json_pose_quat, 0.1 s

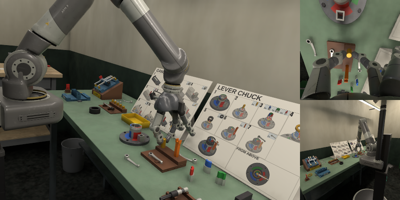R 424 -354 63, 0 0 -100, 100 -8 0, 12, tips 0 -22 176, 30 122 160, 0 14 178, -30 121 160. Base. Camera -191 -857 390, 69 68 -24, 72 -69 12
{"arm": {"position": [0.424, -0.354, 0.063], "rotation": [0.001, -0.736, -0.676, -0.001], "gripper": 0.012, "thumb": [0.000, -0.022, 0.176], "index": [0.030, 0.122, 0.160], "middle": [0.000, 0.014, 0.178], "ring": [-0.030, 0.121, 0.160]}, "base": [0.000, 0.000, 0.000]}

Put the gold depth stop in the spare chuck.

{"arm": {"position": [0.424, -0.354, 0.067], "gripper": 0.000, "thumb": [0.000, -0.010, 0.171], "index": [0.030, 0.114, 0.166], "middle": [0.000, -0.001, 0.171], "ring": [-0.030, 0.112, 0.168]}}
